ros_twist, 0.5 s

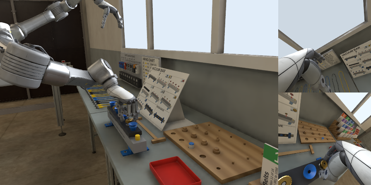R 476 -523 99, 0 0 -100, 47 -88 0, 22, tips 14 24 134, 16 77 135, 7 47 80, -11 44 71. L 673 -30 506, 0 0 -100, -100 0 0, 104, tips 9 10 133, 25 -112 135, 6 -113 135, -11 -113 131. Camera 85 -1242 415, 51 82 -24, 84 -54 -5

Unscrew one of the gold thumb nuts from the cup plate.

right_twist: {linear: {x: 0.000, y: -0.001, z: 0.001}, angular: {x: 0.00, y: 0.00, z: 0.00}}
right_gripper: {position: 0.014}
right_thumb: {thumb_x: 0.003, thumb_y: 0.011, thumb_z: 0.000}
right_index: {index_x: 0.000, index_y: -0.008, index_z: 0.000}
right_middle: {middle_x: 0.000, middle_y: 0.000, middle_z: 0.000}
right_ring: {ring_x: 0.000, ring_y: 0.000, ring_z: 0.000}
left_twist: {linear: {x: 0.000, y: 0.000, z: 0.000}, angular: {x: 0.00, y: 0.00, z: 0.00}}
left_gripper: {position: 0.104}
left_thumb: {thumb_x: 0.000, thumb_y: 0.000, thumb_z: 0.000}
left_index: {index_x: 0.000, index_y: 0.000, index_z: 0.000}
left_middle: {middle_x: 0.000, middle_y: 0.000, middle_z: 0.000}
left_ring: {ring_x: 0.000, ring_y: 0.000, ring_z: 0.000}
